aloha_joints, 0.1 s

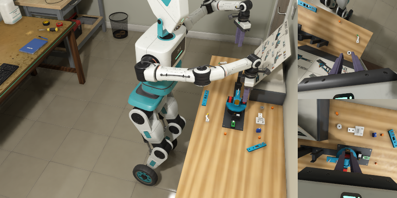R joints 98 -2 -98 52 -79 89 43, 556 14 961, 1 0 -100, 17 -99 0, 19. L joints 117 74 -96 101 -79 109 -111, 401 420 1063, -1 0 -100, -66 75 0, 33. Torso joints 355. Base. Camera 672 -1340 2110, -36 65 -67, 89 45 -4
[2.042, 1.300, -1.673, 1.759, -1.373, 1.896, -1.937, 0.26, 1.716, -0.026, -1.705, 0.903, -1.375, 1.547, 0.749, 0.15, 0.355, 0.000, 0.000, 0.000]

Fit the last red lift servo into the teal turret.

[2.042, 1.300, -1.673, 1.760, -1.374, 1.896, -1.937, 0.26, 1.717, -0.022, -1.705, 0.912, -1.375, 1.546, 0.754, 0.00, 0.355, 0.000, 0.000, 0.000]
